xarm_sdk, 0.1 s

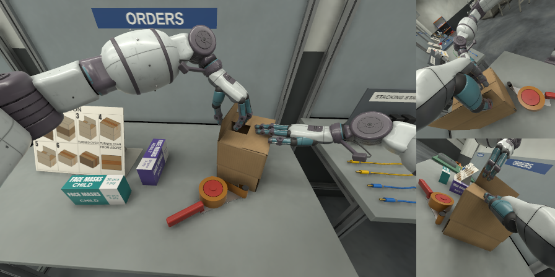R 692 -284 149, 20 31 -93, 49 79 37, 36, tips 72 128 91, 37 178 119, 6 190 125. L 709 -73 273, -1 -1 -100, 40 91 -1, 37, tips 21 -28 153, 30 -86 155, 6 -86 154. Base. Head 0 38. Camera 236 0 572, 79 0 -61, 0 -100 0
right.set_servo_cartesian([692.1, -283.6, 148.8, 158.6, 0.5, 148.4])
right.set_gripper_position(254)
right.move_thumb(72.1, 128.0, 91.4)
right.move_index(37.3, 177.8, 119.1)
right.move_middle(6.1, 190.2, 125.2)
left.set_servo_cartesian([709.4, -73.1, 273.3, -179.4, -0.3, 156.2])
left.set_gripper_position(266)
left.move_thumb(21.2, -28.5, 153.5)
left.move_index(29.8, -86.3, 154.5)
left.move_middle(6.0, -86.0, 154.1)
base.move(0.0, 0.0, 0.0)
head.move(-0.1, 38.0)

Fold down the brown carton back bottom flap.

right.set_servo_cartesian([691.8, -284.2, 143.8, 160.3, 0.2, 148.4])
right.set_gripper_position(226)
right.move_thumb(72.1, 128.1, 91.5)
right.move_index(36.8, 176.6, 120.7)
right.move_middle(6.1, 183.3, 132.9)
left.set_servo_cartesian([707.4, -79.1, 273.3, -179.4, -0.3, 156.1])
left.set_gripper_position(259)
left.move_thumb(20.8, -29.0, 153.3)
left.move_index(29.6, -87.0, 154.5)
base.move(-0.1, 0.0, 0.0)
head.move(0.0, 38.0)
